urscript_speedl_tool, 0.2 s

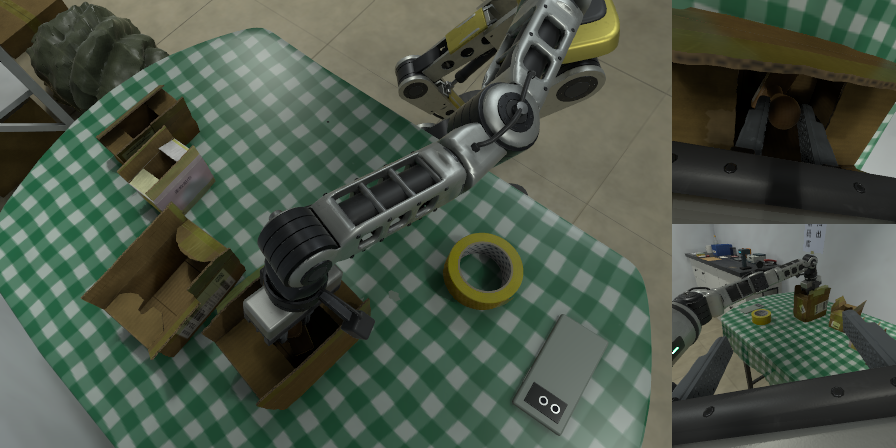R -22 353 890, 12 7 -99, -96 -24 -13, 110. L -99 605 114, -18 97 -17, -71 -24 -66, 29. Camera 718, -6 92 39, 100 6 0

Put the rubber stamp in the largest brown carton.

speedl(in_tool([0.000, 0.000, 0.000, 0.00, 0.00, 0.00]), a=5) # right
rq_move(0) # right
speedl(in_tool([0.001, -0.001, 0.071, 0.00, 0.00, 0.00]), a=5) # left
rq_move(210) # left
